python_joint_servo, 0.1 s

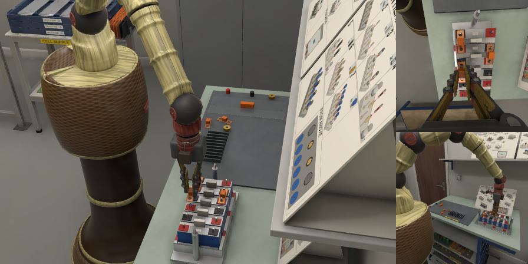R joints 49 36 28 71 0 45 45, 473 -513 155, -1 0 -100, 100 -6 -1, 15. Torso joints 407. Base. Camera 706 -1544 1136, -16 79 -59, 99 16 -4
arm.servo_j([0.857, 0.632, 0.487, 1.238, -0.004, 0.786, 0.781])
arm.gripper.move(0.015)
torso.move(0.407)
base.move(0.000, 0.000, 0.000)

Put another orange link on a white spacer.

arm.servo_j([0.857, 0.646, 0.496, 1.232, -0.006, 0.762, 0.783])
arm.gripper.move(0.000)
